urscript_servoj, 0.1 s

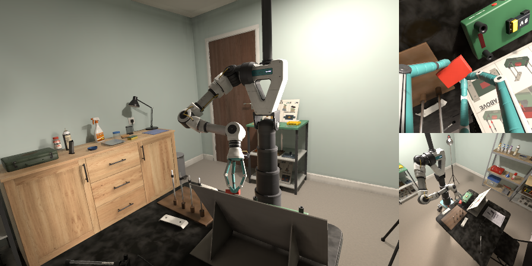R joints 46 36 -102 124 14 -74 60, 412 13 822, 39 20 -90, 66 62 42, 31, tips 0 -42 198, -7 7 197, -14 4 196. Torso joints 471. Camera 1170 476 1307, -74 -64 -22, -64 76 -8
servoj([0.8114, 0.6236, -1.7727, 2.1707, 0.2506, -1.2954, 1.0390])
rq_move(210)
set_thumb([0.000, -0.042, 0.198])
set_index([-0.007, 0.007, 0.197])
set_middle([-0.014, 0.004, 0.196])
set_torso([0.471])

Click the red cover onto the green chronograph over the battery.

servoj([0.8617, 0.4048, -1.6878, 2.0417, 0.5599, -1.4224, 1.0778])
rq_move(212)
set_thumb([0.000, -0.013, 0.193])
set_index([-0.031, -0.018, 0.180])
set_middle([0.012, -0.006, 0.185])
